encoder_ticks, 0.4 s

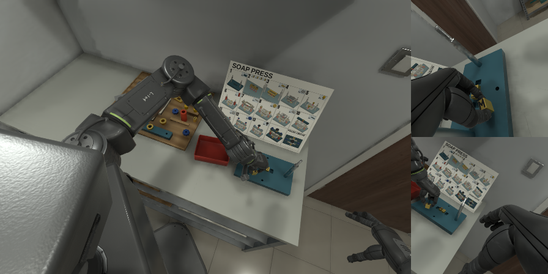R joints 62 54 -48 98 95 -68 -4, 542 -188 250, -10 26 -96, 72 68 12, 81, tips 13 -10 103, 18 89 104, 3 90 105, -11 90 102, -24 88 86. L joints 92 37 -120 108 40 -47 78, 523 101 64, -1 1 -100, -94 33 1, 5, tips 12 -26 104, 15 -51 106, 6 -36 55, -8 -33 50, -18 -34 45. Torso joints 789. Base. Camera 187 -57 753, 29 47 -83, 88 -47 4
2752,2665,1501,3164,3126,1276,1998,81,13,-10,103,18,89,104,3,90,105,-11,90,102,-24,88,86,3094,2475,679,3280,2503,1517,2941,5,12,-26,104,15,-51,106,6,-36,55,-8,-33,50,-18,-34,45,789,0,0,2048

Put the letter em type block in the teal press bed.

2756,2664,1502,3164,3127,1272,2000,81,13,-10,103,18,89,104,3,89,105,-11,90,102,-24,88,86,3159,2364,725,3160,2703,1355,2966,0,15,-42,99,16,-36,100,6,-37,53,-8,-34,48,-18,-35,42,787,0,0,2048
